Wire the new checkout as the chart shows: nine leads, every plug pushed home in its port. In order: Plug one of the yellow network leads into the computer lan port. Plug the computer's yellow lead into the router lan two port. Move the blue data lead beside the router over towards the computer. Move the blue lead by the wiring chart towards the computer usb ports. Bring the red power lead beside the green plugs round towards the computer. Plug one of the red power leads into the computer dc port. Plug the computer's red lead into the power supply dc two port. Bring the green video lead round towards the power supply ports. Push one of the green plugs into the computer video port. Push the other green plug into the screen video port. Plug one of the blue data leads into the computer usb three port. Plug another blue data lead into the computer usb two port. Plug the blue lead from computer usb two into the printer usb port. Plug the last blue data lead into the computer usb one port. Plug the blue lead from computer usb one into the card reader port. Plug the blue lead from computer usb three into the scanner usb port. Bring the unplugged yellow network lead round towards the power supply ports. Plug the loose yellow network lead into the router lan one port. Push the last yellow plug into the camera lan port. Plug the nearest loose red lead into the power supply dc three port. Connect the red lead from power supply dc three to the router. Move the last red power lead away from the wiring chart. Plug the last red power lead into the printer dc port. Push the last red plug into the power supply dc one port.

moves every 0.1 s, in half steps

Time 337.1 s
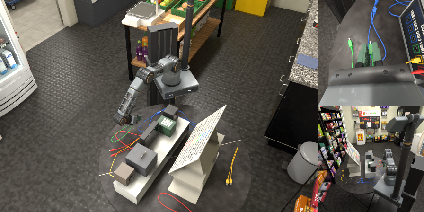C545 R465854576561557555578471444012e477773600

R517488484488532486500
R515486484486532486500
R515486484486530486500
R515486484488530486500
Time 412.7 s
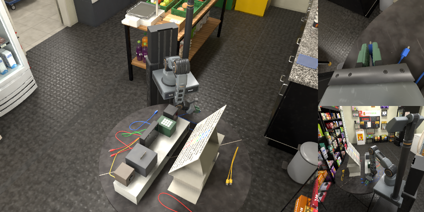C545 R578859603581555517519502402012e537749594

R490446488502490527500
R484452487501488529500
R471454489498484524500
R461452492497478520500
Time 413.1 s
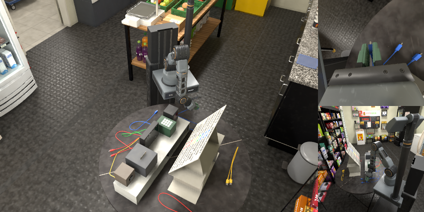C545 R573847601567570525529506404012e536732608

R452454496496476514500
R446458497492472509500
R441462501493472505500
R437462502494472501500
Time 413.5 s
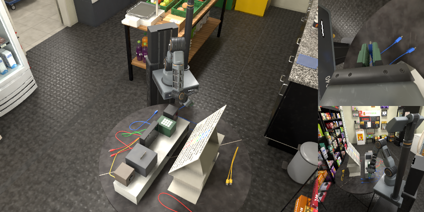C545 R561838600557576533547503412012e530724618

R437464504494470501500
R439464502494470501500
R441462503492472501500
R439462502492474499500
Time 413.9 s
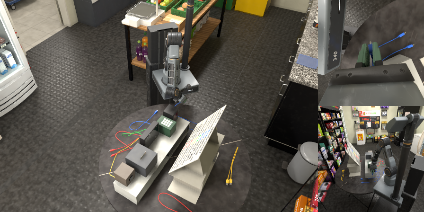C545 R547829601548578539565498424012e525719626

R438466498492480499500
R437472492492486497500
R435478489491494494500
R433482487489500494500
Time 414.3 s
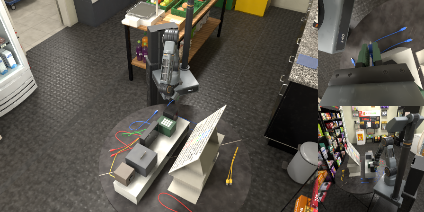C545 R532824599547580536570491429012e521717632

R434484483489506492500
R434488479489512490500
R433492477487516490500
R435490477487516490500
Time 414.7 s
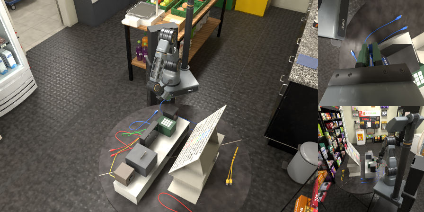C545 R517821595556579524562480424012e514717633

R435490477487518490500
R435494477489518490500
R435494475487518490500
R433494475487518490500
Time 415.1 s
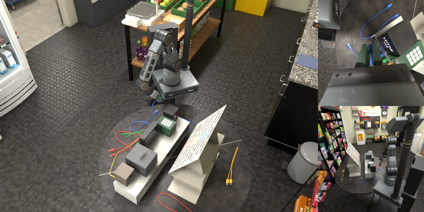C545 R502819589564576508548468419012e507719633

R435494475487518490500
R433494473487518490500
R433492473487518490500
R435490473487518490500
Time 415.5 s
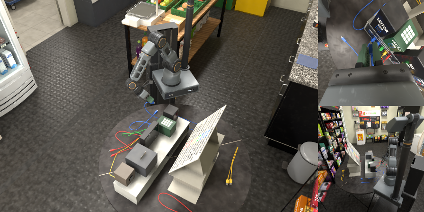C545 R487817584570571492534456417012e498723631

R436492471487518492500
R437494465485518492500
R442496458483518491500
R443500452481516491500
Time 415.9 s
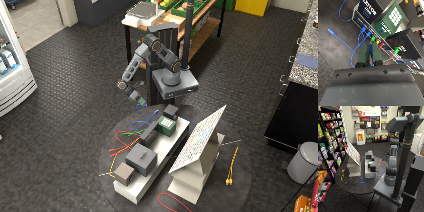C545 R474816576573564474520445419012e489728629

R448504447481516493500
R452508444481516495500
R461508441478514496500
R465508440478514496500
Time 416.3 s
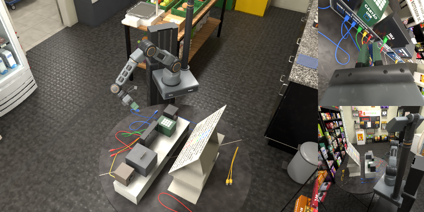C545 R463817563572555457508432427012e481736625

R468510436478514496500
R470512432478512498500
R475514429478512498500
R477512429478512498500
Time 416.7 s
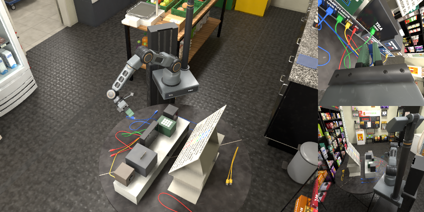C545 R457820548568545442501421439012e476745620

R475512429478512498500
R475510431478512498500
R476510433480512499500
R477510440482512499500
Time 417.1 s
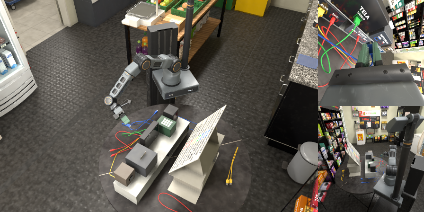C545 R451822534563535431495412452012e472755614

R480508448482510499500
R485506457486508500500
R489506468490506498500
R492504476492504499500
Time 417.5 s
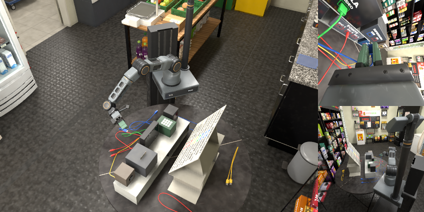C545 R447824525560527425492408461012e471764610

R496502487
R501502496498502500500
hold
hold
hold
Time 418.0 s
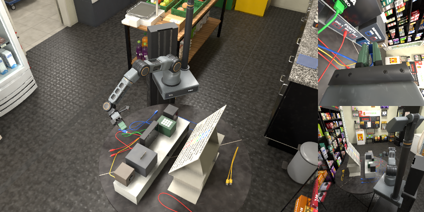C545 R447824524559526423492408463012e470765610

R501504492498500502500
R505508485496502501500
R507512479494502501500
R508512475492504501500
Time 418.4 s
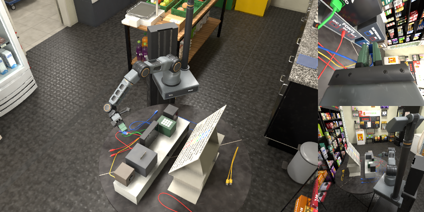C545 R448826521558524422492406465012e471767608

R509516471492504501500
R509518469491504503500
R509520469489504502500
R509518469489504502500
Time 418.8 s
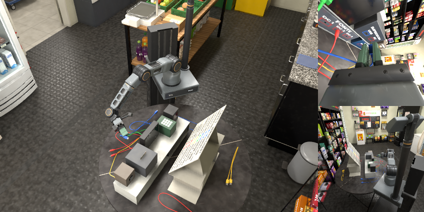C545 R449830515556519419493404472012e472773605

R509518471492504501500
R509520471492504501500
R509520471489506502500
R511518469489506502500
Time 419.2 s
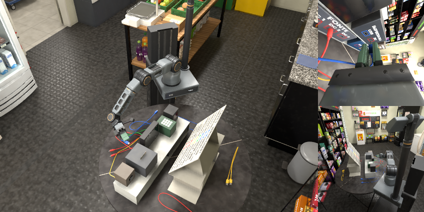C545 R451834508553514416493402480012e473780602

R511518471489504502500
R513518472489504502500
R516518474489504502500
R516516478489504504500
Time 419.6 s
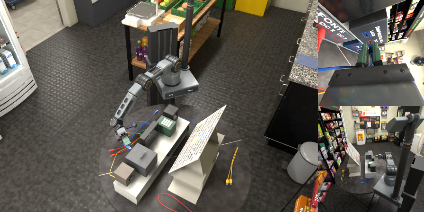C545 R454838502550508414494401488012e475788599

R515512482489504502500
R514510486491504503500
R510508489493502503500
R507508493496502501500
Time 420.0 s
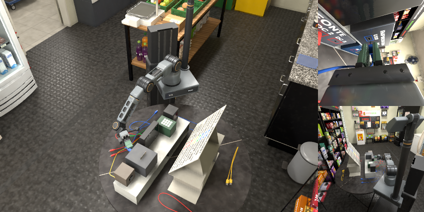C545 R457840498548503412497400494012e477792597

R505504495
hold
R502500500
hold
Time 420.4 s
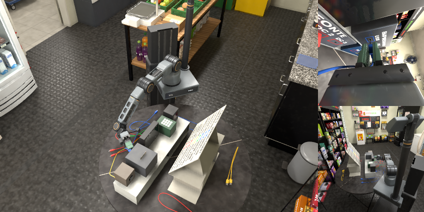C545 R458841498547503412497400495012e478792597

hold
hold
R502500498498498502500
R505500497
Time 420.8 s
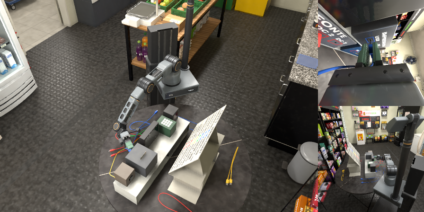C545 R458841497548502412497400496012e478793597

R505502497498500502500
R507500497496500501500
R507500497
R507500497
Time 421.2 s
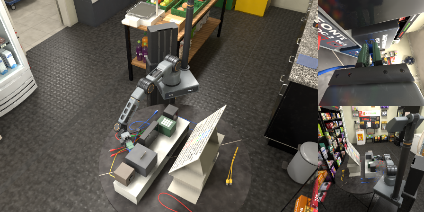C545 R460841497548501412498400498012e478794597

R507502497498500502500
R507502495
R509502495
R509502493
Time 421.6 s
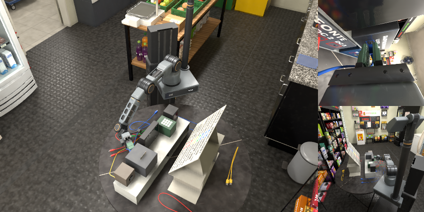C545 R460841496547500412499400499012e479794596

R511502492
R513502492
R516502490
R518502491
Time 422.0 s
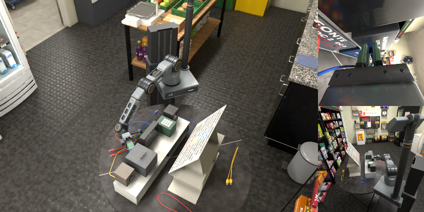C545 R461841496547500412499400499012e479793596

R518502489
R520502489
hold
hold
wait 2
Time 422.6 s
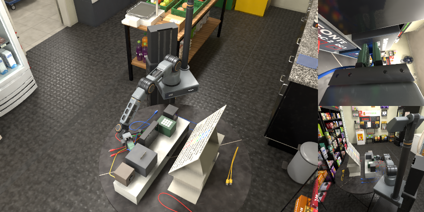C545 R461841496546500411499400499012e480793596

hold
R513502494
R511502494
R509502495
R505502497
R504502499
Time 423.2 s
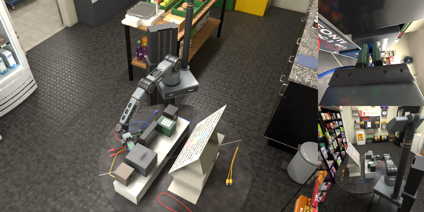C545 R461841496547500412499400499012e479793596

R502502500
R502500500
R500500502
R498500502
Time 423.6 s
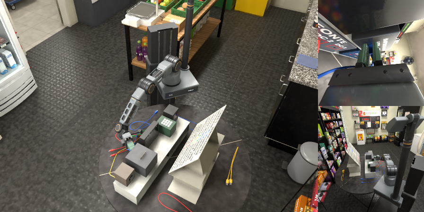C545 R461841496548500412499400499012e479793596

hold
hold
hold
hold
R500500502500500500515
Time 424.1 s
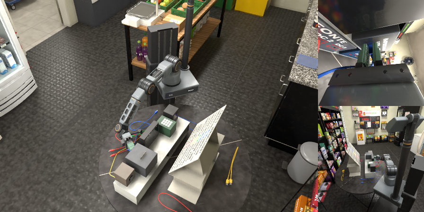C545 R461841496548500412499400499012e479794596

R500502500502500500510
R502502500
hold
hold
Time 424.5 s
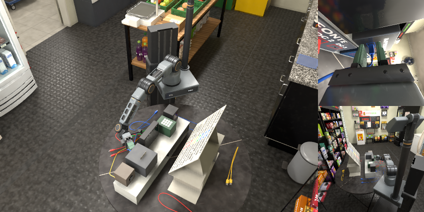C545 R461841496548501412499400498024e479793596

hold
hold
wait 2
R502498514
R499494530
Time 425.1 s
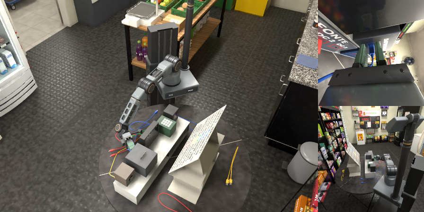C545 R462842497548501412499400498022e479792596

R492482537507500497500
R489474541515500492500
R488464539522500489500
R488458535529500486500
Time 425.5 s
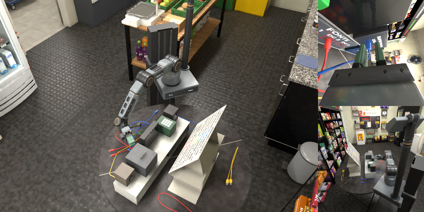C545 R460836506548508412494401488022e477777599

R494460538531500487500
R505464543532498489500
R520470550532496491500
R533476558534494493504
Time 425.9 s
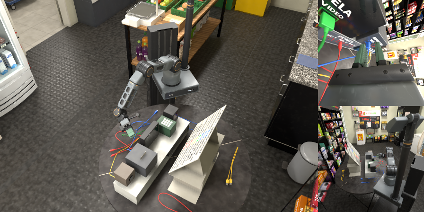C545 R461828515550523416485408465022e478760605

R544480566533492495500
R549480571533492497500
R551482575533490497500
R551482575533490495500
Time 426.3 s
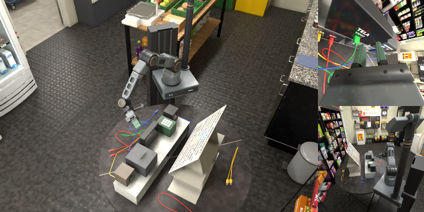C545 R471824531555541427485420443026e484744612

R551482573533490495500
R552482569533490497500
R554484569533490497500
R557484572533490497500
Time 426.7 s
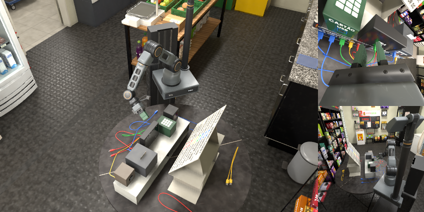C545 R483820547561556443486437424026e492732620

R561484573531488497500
R565484571529484495500
R570486570527482494500
R572488566525482496500
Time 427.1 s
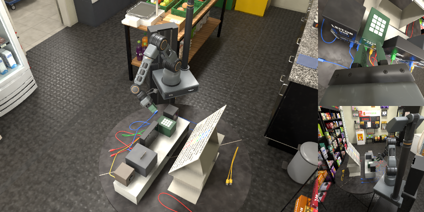C545 R497817562567564463493456411026e500724627

R573488562521482497500
R573490560519480497500
R576490559519480495500
R578490557519480495500
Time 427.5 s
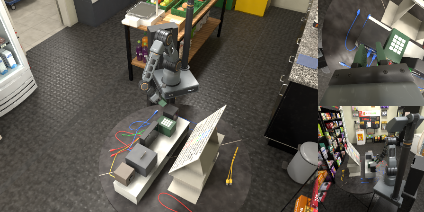C545 R514814576573566482505470405026e509719633

R580494556519482495500
R583500552521486495500
R585508538523494498500
R586516520522504500500
